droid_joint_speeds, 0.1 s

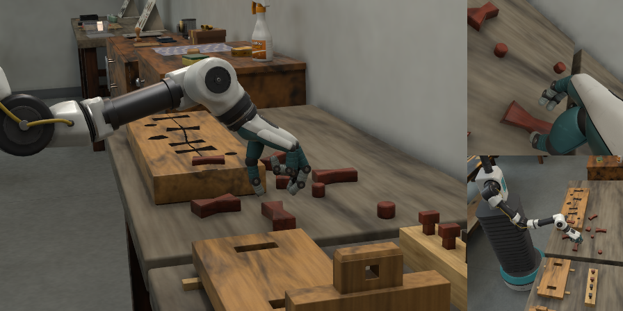R joints 29 11 74 -1 -66 18, 596 -353 64, 1 0 -100, 94 -34 1, 41, tips 15 19 124, 24 75 126, 6 75 125, -10 41 65, -22 39 59. Torso joints 375. Base. Camera -58 -1446 443, 45 86 -24, 88 -47 -5

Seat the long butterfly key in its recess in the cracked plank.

[0.04, 0.01, -0.16, 0.02, 0.12, -0.01, 0.57, 0.000, 0.000, 0.000, 0.000, 0.000, 0.000, 0.000, 0.000, 0.000, 0.000, 0.000, 0.000, 0.000, 0.000, 0.000, 0.000, 0.000, 0.000, 0.00]
